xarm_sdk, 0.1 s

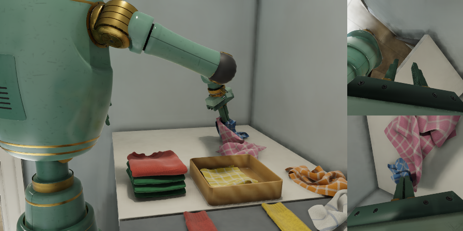R 565 -386 904, 37 -18 -91, -81 43 -41, 2. L 331 67 873, 31 -3 -95, 87 -38 30, 36. Base. Camera -657 -775 1222, 86 45 -24, 46 -89 1
right.set_servo_cartesian([565.4, -386.3, 903.8, -155.9, 0.9, -117.7])
right.set_gripper_position(17)
left.set_servo_cartesian([330.5, 67.3, 872.7, 162.5, -5.4, 68.2])
left.set_gripper_position(276)
base.move(0.0, 0.0, 0.0)

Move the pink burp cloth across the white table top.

right.set_servo_cartesian([565.3, -367.7, 881.4, -157.9, 0.6, -119.2])
right.set_gripper_position(0)
left.set_servo_cartesian([330.6, 67.4, 872.6, 162.5, -5.4, 68.2])
